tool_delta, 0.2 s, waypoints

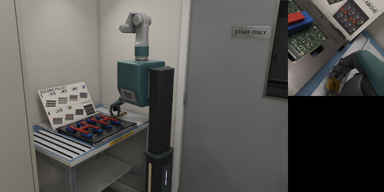R -214 648 1823, 0 100 0, -94 0 33, 20, tips 15 29 124, 24 64 126, 6 64 125, -10 40 63, -21 40 56. Base. Camera 669, 1 26 97, 100 -2 0

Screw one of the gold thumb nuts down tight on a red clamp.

R509499480500500490485t501512497i499494498m500494498r500500498l500500498 B500500500
